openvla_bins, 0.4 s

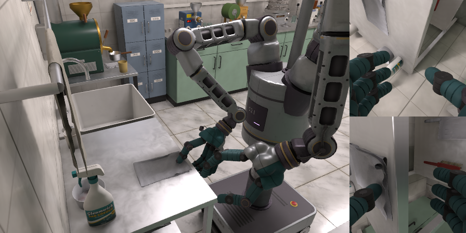R 72 242 1264, -68 73 6, 59 50 63, 104, tips 0 -69 232, 37 63 235, 0 63 234, -37 63 234. L 151 236 878, -76 46 45, 40 89 -24, 70, tips 0 51 232, 37 -48 235, 0 -48 235, -37 -48 234. Camera 1695, 0 -86 -52

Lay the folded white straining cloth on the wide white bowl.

132 124 128 128 127 130 115 128 132 128 128 125 128 128 125 128 128 125 128 128 128 128 128 128 128 89 128 128 128 128 128 128 128 128 128 128 128 128
